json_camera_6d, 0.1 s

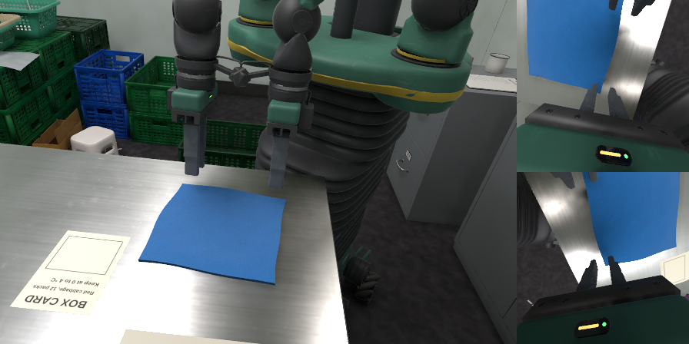R -116 -14 669, -9 90 43, -14 42 -90, 25. L 34 8 656, -9 90 43, 14 -42 90, 25. Camera 407, 8 -84 -54
{"right": {"position": [-0.116, -0.014, 0.669], "rotation": [0.986, 0.142, -0.089, -0.142, 0.417, -0.898], "gripper": 0.025}, "left": {"position": [0.034, 0.008, 0.656], "rotation": [-0.986, -0.141, 0.088, 0.140, -0.420, 0.896], "gripper": 0.025}}

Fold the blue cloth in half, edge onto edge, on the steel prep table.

{"right": {"position": [-0.118, 0.000, 0.674], "rotation": [0.985, 0.148, -0.086, -0.141, 0.422, -0.895], "gripper": 0.025}, "left": {"position": [0.032, 0.024, 0.659], "rotation": [-0.986, -0.141, 0.088, 0.140, -0.420, 0.897], "gripper": 0.025}}
